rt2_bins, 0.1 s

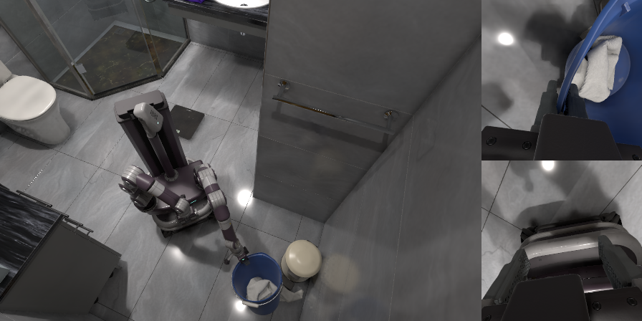R 286 14 387, 0 0 -100, 0 -100 0, 94. L 595 244 193, 40 23 -89, 90 7 43, 15. Camera 878 92 1950, -46 19 -87, 39 92 0

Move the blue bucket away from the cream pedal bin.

0 128 128 128 128 128 128 0 128 124 133 128 132 127 231
